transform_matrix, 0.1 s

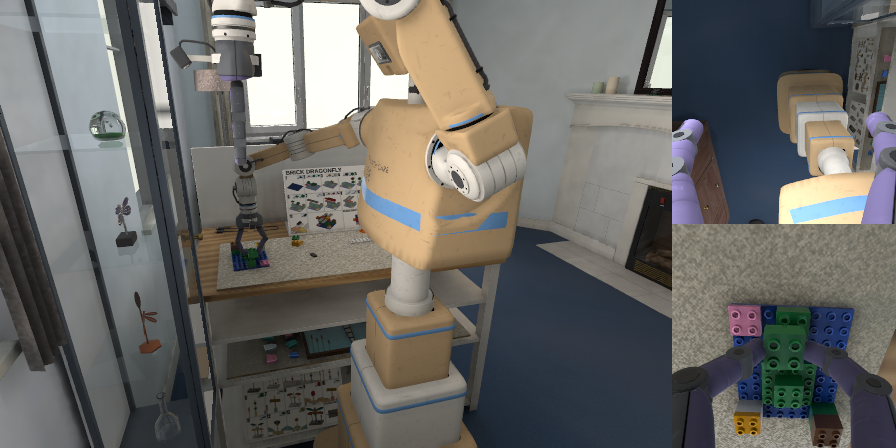R 393 -483 71, 0 0 -100, 100 6 0, 25, tips 0 -21 145, 0 20 146. L 399 182 545, 4 0 -100, 0 -100 0, 126, tips 0 75 146, 0 -74 147. Base. Camera 398 796 641, -22 -91 -35, -97 24 -1
right matrix: -0.060 0.998 -0.002 0.393 0.998 0.060 0.003 -0.483 0.003 -0.002 -1.000 0.071; gripper: 0.025; thumb: 0.000 -0.021 0.145; index: 0.000 0.020 0.146
left matrix: 0.999 0.000 0.042 0.399 -0.001 -1.000 0.001 0.182 0.042 -0.001 -0.999 0.545; gripper: 0.126; thumb: 0.000 0.075 0.146; index: 0.000 -0.074 0.147
base: 0.000 0.000 0.000

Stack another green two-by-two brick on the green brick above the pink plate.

right matrix: -0.059 0.998 -0.001 0.392 0.998 0.059 0.003 -0.483 0.003 0.000 -1.000 0.072; gripper: 0.010; thumb: 0.000 0.004 0.134; index: 0.000 -0.015 0.128
left matrix: 0.999 0.000 0.044 0.398 0.000 -1.000 0.001 0.182 0.044 -0.001 -0.999 0.545
base: 0.008 0.000 0.000
